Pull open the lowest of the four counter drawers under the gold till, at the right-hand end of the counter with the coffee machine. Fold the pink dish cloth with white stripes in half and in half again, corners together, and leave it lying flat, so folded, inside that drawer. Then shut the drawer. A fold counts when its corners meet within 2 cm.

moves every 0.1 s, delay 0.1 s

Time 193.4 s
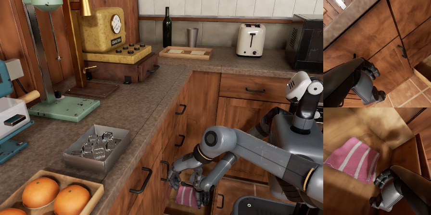C527 R555786496498594465547532582034t516522623i526572625m506572625r485572621e618700529 L520647396509600498595491471042t517483623i526424625m506424625r485424621e605600326

R493498533500497510500
R492500542499496513500
R491503545499497513500
R492508543499497512500
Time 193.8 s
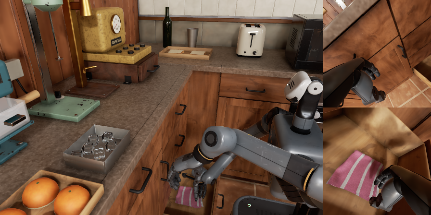C527 R551786514483592463536540584034t516522623i526572625m506572625r485572621e625695539 L520647396509600498595491470042t517483623i526424625m506424625r485424621e605600326

R494512533499498510500
R496514522499498507500e505496506
R498513512
R499511504
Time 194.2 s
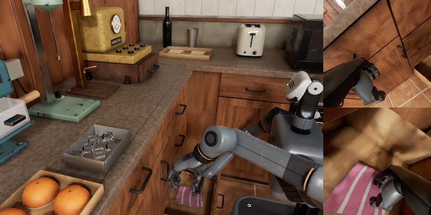C527 R550792522477589462530544584034t516522623i526572625m506572625r485572621e628694541 L520647396509600498595491471042t517483623i526424625m506424625r485424621e605600326

R500508499
R500505500
hold
hold
